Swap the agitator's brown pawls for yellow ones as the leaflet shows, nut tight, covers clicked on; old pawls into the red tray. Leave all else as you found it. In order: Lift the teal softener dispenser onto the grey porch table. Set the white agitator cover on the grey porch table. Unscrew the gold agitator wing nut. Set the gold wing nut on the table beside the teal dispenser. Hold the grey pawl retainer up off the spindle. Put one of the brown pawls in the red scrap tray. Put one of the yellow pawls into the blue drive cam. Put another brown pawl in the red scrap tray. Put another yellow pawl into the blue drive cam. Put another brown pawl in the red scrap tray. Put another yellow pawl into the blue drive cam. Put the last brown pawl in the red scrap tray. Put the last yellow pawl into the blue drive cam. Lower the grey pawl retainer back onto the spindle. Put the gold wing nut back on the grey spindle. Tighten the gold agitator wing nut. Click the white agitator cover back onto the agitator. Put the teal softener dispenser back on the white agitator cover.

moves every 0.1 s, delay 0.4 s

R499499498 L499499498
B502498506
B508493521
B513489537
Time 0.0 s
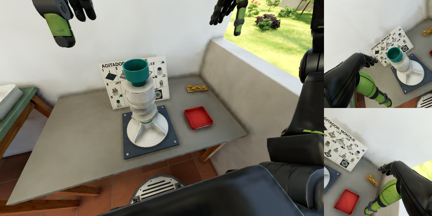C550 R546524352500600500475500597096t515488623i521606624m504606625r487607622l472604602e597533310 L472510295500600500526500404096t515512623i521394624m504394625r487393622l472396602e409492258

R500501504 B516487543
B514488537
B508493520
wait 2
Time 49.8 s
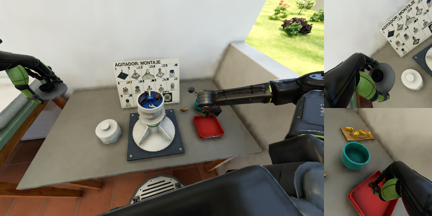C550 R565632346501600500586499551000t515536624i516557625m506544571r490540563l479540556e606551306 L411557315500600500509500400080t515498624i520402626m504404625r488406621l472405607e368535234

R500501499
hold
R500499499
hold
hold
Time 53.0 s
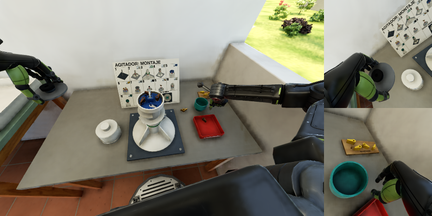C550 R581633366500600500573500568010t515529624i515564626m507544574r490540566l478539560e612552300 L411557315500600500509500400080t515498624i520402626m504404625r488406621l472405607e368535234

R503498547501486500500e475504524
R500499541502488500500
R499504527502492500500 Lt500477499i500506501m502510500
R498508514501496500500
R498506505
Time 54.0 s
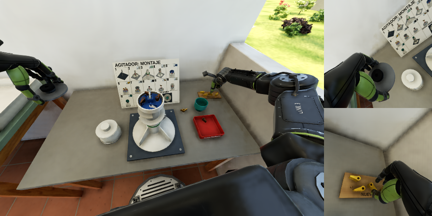C550 R591635406500600500538500592010t515529624i515564626m507544574r490540566l478539560e597556314 L411557315500600500509500400080t515498624i521402626m504403625r488406621l472405607e368535234

R503503500500511500500
R504505500500512500500
R503507501500510500500
R502509500500507500500
R501511499
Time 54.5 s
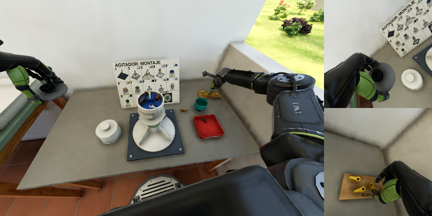C550 R592635406500600501543499590010t515529624i515564626m507544574r490540566l478539560e596557315 L411557315500600500509500400080t515498624i521402626m504403625r488406621l472405607e368535234

R501511499
R501507499
hold
hold
hold
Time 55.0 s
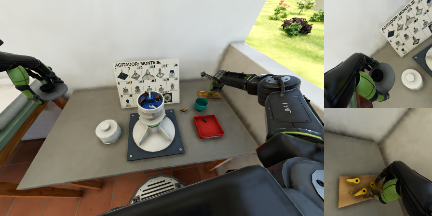C550 R593640407500600500557500582010t515529624i515564626m507544574r490540566l478539560e592560317 L411557315500600500509500400080t515498624i521402626m504403625r488406621l472405607e368535234

hold
Rt500505500i501494500 Lt501477499i498506501
hold
Rt500505500i501493500
Rt500505500i500493500
Rt500505500i500494500
Rt500501500i500496499
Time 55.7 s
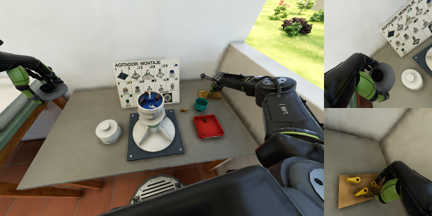C550 R594643407500600500557500582009t515530624i515563626m507544574r490540566l478539560e591562317 L411557315500600500509500400080t515498624i521402626m504403625r488406621l472405607e368535234

Rt500503499i501495498m500500499r500500499l501500499
R499499499m500500498r500500498l501500498
R499497499i501497499m500500497r500500497
R499488499l500500498
R500479498e506487498
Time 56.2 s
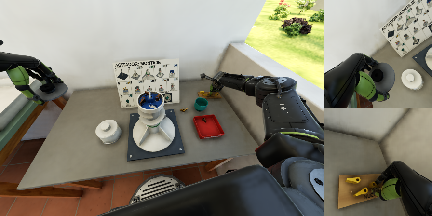C550 R594642407500600501557500582000t515535625i516556627m507544574r490540566l478539560e591562317 L411557315500600500509500400080t515498624i520402626m504403625r488406621l472405607e368535234

R494473493e510480495
R488471487
R479470479500499500500
R472469472500498500500
R469468469500498500500 Lt502477499m500510500
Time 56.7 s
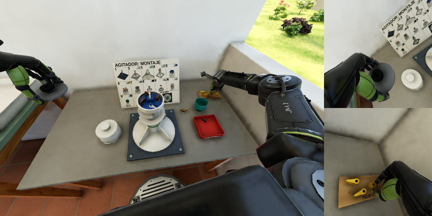C550 R593638407500600501557500582000t515535625i517556626m507544571r490540563l479539557e593559317 L411557315500600500509500400080t515498624i520402626m504403625r488406621l472405607e368535233

R469468468499498500500
R469468468499497500500
R469468467e508485490
R469470467499498500500
R468470467499498500500
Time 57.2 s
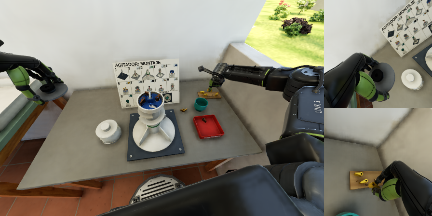C550 R581622395500600502555499584000t515535625i517556626m507544571r490540563l479539557e603548309 L411557315500600500509500400080t515498624i520402626m504403625r488406621l472405607e368535234

R467470467499498500500 Lt500477499m502510500
R466471467499498500500
R468470467499498500500e496485501
R470470467499498500500t502503499m500500499r500501499l500500499e493482502
R470469467499498500500
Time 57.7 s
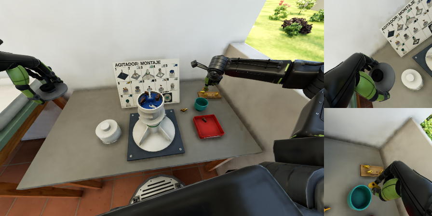C550 R564605377500600502551498586000t515535625i517556626m507544571r490540563l479539557e607541304 L411557315500600500509500400080t516498624i520401626m503404625r488406621l472405607e368535234

R468469466499497500500 Lt499477499
R468470467
R468471467499498500500
R467472467499497501500e478474506
R465473468e474473507
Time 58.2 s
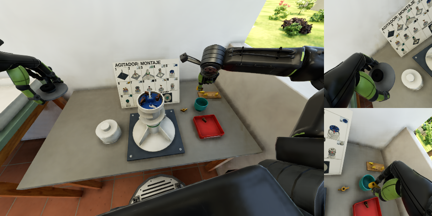C550 R547589359501600502548498588000t516535625i517556626m507544570r490541563l479539556e605533305 L411557315500600500509500400080t516498624i520401626m504404625r488406621l472405607e368535234

R464475469499498500500e468473508
R462477470498497500500e464466503
R459479473e460466501
R456483475499498500500t499503499i500497499e455467499
R453487477500497500500e451469496
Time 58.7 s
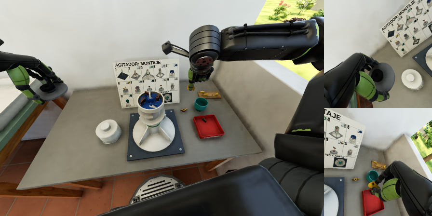C550 R529573342500600502545498589000t516535625i517556626m507544570r491541562l479539556e594521308 L411557315500600500509500400080t515498624i520401626m504403625r488406621l472405607e368535234

R453490479e451477497
R457494481499498501500e455487499
R463498484499498501500e462493500
R480510491e476500503
R495520497
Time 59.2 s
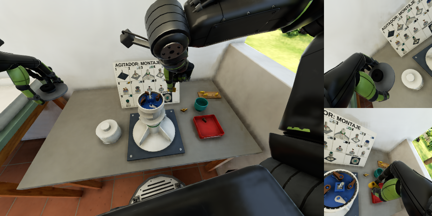C550 R506563328501600501541498591000t515535624i516556626m507544570r491541562l479539556e571503309 L411557315500600500509500400080t515498624i520401626m504403625r488406621l472405607e368535234

R502521499
R502518499
R501510499
hold
hold
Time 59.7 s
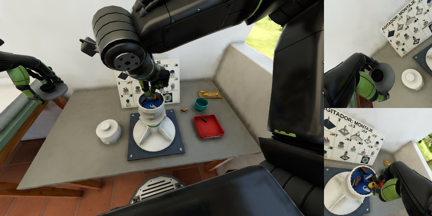C550 R490567321500600501539499592000t515535624i516556626m507544570r491541562l479539556e554501310 L411557315500600500509500400080t515498624i520401626m504403625r488406621l472405607e369535234

hold
hold
hold
R502499499
hold
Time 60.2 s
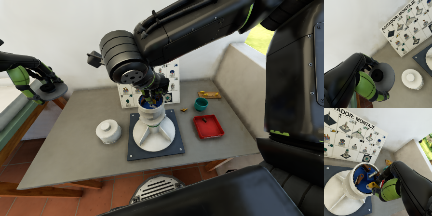C550 R490572321500600501539499592000t515535624i516556626m507544570r491541562l479539556e553503311 L411557315500600500509500400080t515498624i520401626m504403625r488406621l472405607e369535234

R502499499
hold
Li500505501
hold
R502499500500501500500t501508498i501493498
R503500500500503500500t502512496i502489496m500500497r499500497l500501498
R503501500500503500500i502488495l501501498
R502503500500502500500t501512496i502487495m500500497l501501498
R501505500i502488496m500500497r500501497l500501498
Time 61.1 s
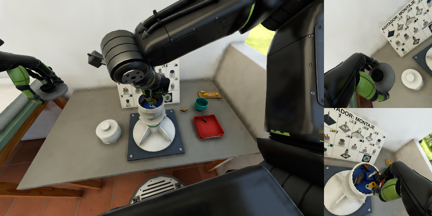C550 R491572321500600501539499592000t515535624i516556626m507544570r491541562l479539556e553503311 L411557315500600500509500400080t515498624i521401626m504403625r488406621l472405607e369535234

R501505499m500500497
R501504499
R502504500m500501498r500501498l500501498
R502505500
R501505499
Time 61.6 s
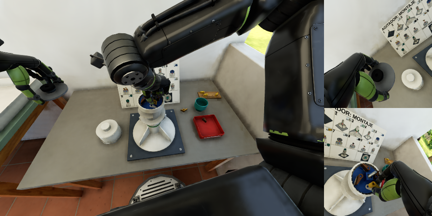C550 R491574321500600500542500591000t515536624i516555626m507544567r490541559l479541554e552503312 L411557315500600500509500400080t515498624i521401626m504403625r488406621l472405607e369535234

R501505499
R501504500
R501503500
hold
hold
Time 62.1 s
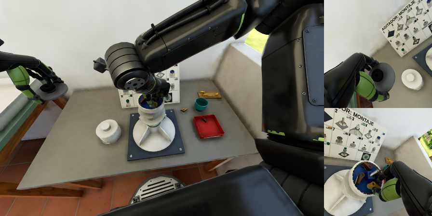C550 R491577321500600500542500591000t515536624i517555626m507545564r490543556l478542551e551504313 L411557315500600500509500400080t515498624i521401626m504403625r488406621l472405607e369535234

Rt502509498i501491497m500500499
Rt500503499i500497499 Lt501477500m500511500
Rt500499500i500501500m500500501
Rt500497500i500503500m500500501
Rt500495500i500505500
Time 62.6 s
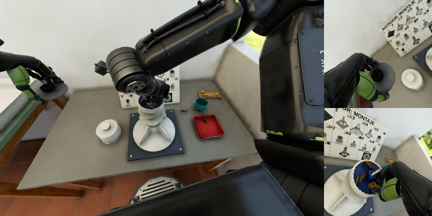C550 R491578322500600501542499591000t515536624i517555626m507545564r490543556l478542551e551505313 L411557315500600500509500400080t515498624i521401626m504403625r488406621l472405607e369535234

Rt501490500i499513499m500500502r500499502l501498502
Rt500493500i498513499m500497505r500498506l500499503
Rt500497500i499507500m500499504r500500505l500499504
Ri499501500r500499503l500499503
R501499498t500499500m500500502r500500502l501498504
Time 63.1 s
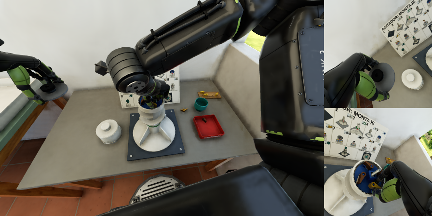C550 R491578322500600500542500591005t514532624i516558626m507545564r490543556l478542551e551505313 L411557315500600500509500400080t515498625i521401626m504404625r488406621l472405607e369535234

R501497498i500499500m500500502r500500502
R502489499i500499500r500500502l501499503
R502480500t499498501m500500502r500500502
R500471504t499500500m500500502r500500502l500500502
R498465509500501500500r500500502e505488490
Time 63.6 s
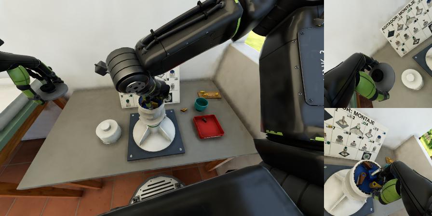C550 R491578321500600500542500591012t515528624i515567625m507543569r490541562l478539557e551505313 L411557315500600500509500400080t515498625i521401626m504404625r488406621l472405607e369535234

R493470520t500501500m499500502r500499501
R489481528501502500500m499500502r500499501
R488499529m500500502 Lt502477499i498505501m502510500
R490513524500501500500m500501502
R495519515
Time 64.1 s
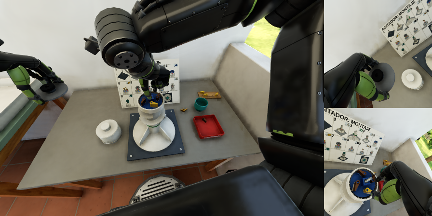C550 R490564325500600500543500590013t515527624i515567625m507543571r490541565l479539560e554501310 L411557315500600501509500400080t515498625i521401626m504404625r488406621l472405607e369535234

R500518505
R502518499
R502517497 Lt499477499m501511500
R501516498e496504502
R500515499
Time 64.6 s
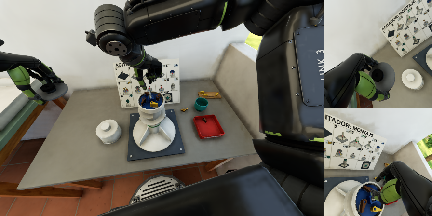C550 R485568337501600500545500589013t515527624i515567625m506543574r490540566l478539560e549505313 L411557315500600500509500400080t516497625i520401626m504403625r488406621l472405607e369535234

R500508499
R501502499
hold
hold
Rt500505500i500495500
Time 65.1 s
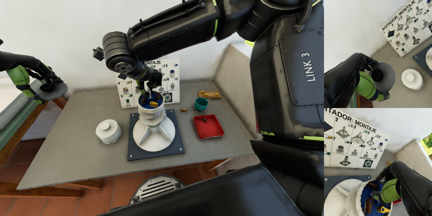C550 R485577337500600501545499589013t515527624i515567625m506544574r490540566l478539560e547508315 L411557315500600500509500400080t516497625i520401626m504403625r488406621l472405607e369535234

hold
Rt500505500i500495500
Rt500505500i501495500
Rt500505500i501495500
Rt500505500i501495500
Rt500505500i500495500
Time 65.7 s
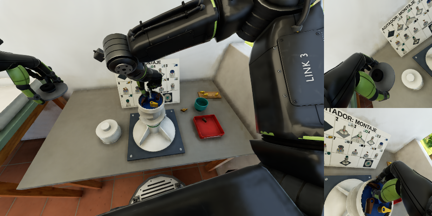C550 R485577337500600501545499589007t515531625i515563625m506544574r490540566l478539560e547508315 L411557315500600500509500400080t516497625i520401626m504403625r488406621l472405607e369535234

Rt500502499i500498499
Rt500503499i500497499m500500498r500500498l500501498
Rm500500497
R501498500r500500497l501501498
R501490500m500500498r500501498l501500498
R502482499
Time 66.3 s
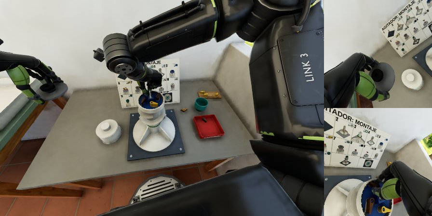C550 R485577337500600501545499589000t515536625i516558626m506544574r490540566l478539560e547508315 L411557315500600500509500400080t516497625i520401626m504403625r488406621l472405607e369535234

R509479500500501500500 Lt499478499i499506501
R518480501500503500500
R533483503500505500500
R546487505500508500500e538495493
R551500504500509500500e540500494
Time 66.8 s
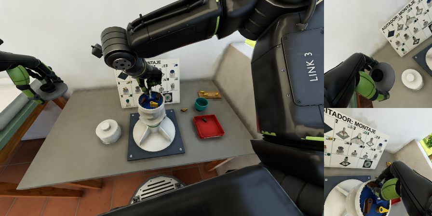C550 R485573337500600501545499589000t515536625i516558626m506544571r490541563l479540557e548507314 L411557315500600500509500400080t516497625i520401626m504403625r488406621l472405607e369535234

R550513503500510500500e537507498
R545525503500510500500
R540533503500509499500
R536538503500508499500
R534540503500508500500
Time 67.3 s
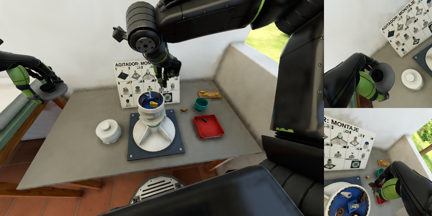C550 R503567339500600501555499584000t515536625i516558626m506544571r490541563l479540556e565505311 L411557315500600500509500400080t515497625i520401626m504403625r488406621l472405607e369535234

R534542502500508500500e519522504
R534542501500508500500e518520502
R532542501501507500500
R531541502501507500500e519529503
R531542502500508500500e520538503
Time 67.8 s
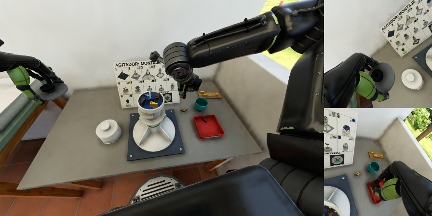C550 R525586341500600500568500573000t515536625i516558626m506544571r490541563l479540556e580515313 L411557315500600500509500400080t515497625i520401626m504403625r488406621l472405607e368535234

R531543502500508500500e522542500
R531543502500508500500e523541496
R531542502501508500500e519538494
R529540501501507500500e517535492
R527538500500506500500e515532491 Lt501477499
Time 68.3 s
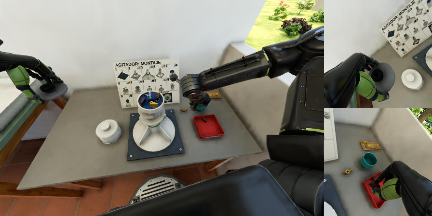C550 R543610342500600500578500562000t515536625i516558626m506544571r490541563l479540556e591530315 L411557315500600501509501400080t515497625i520401626m504403625r488406621l472405607e368535234

R518532500500504500500e509526493 Le500500500
R509525500e502518498
R503520499
R500515499
R500508499
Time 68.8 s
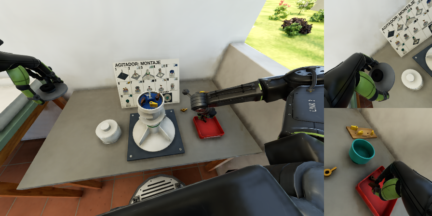C550 R558634343500600500586500551000t515536625i516558626m506544571r490541563l479540556e601551311 L411557315500600500509500400080t515497625i520401626m504403625r488406621l472405607e368535234

hold
R500500499500501500500
hold
hold
Rt500502499i500498499m500500499
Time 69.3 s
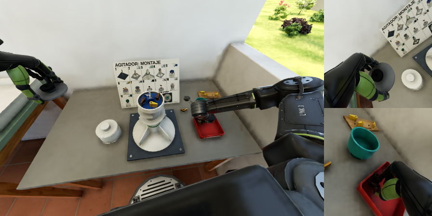C550 R561644344500600500587499550000t515536625i516558626m506544571r490541563l479540556e601557311 L411557315500600500509500400080t515497625i520401626m504403625r488406621l472405607e368535234

R501499499t500501500i500499500
Rt500499500i500501500m500500501
Rt500497500i500503500m500500501
Rt500495500i499505500
Rt500494500i499507500m500500501r500500502l500500501
Ri499504500m500500502l500500502 Lt502478499i499506501m500511500
hold
Rr500500502l500500502
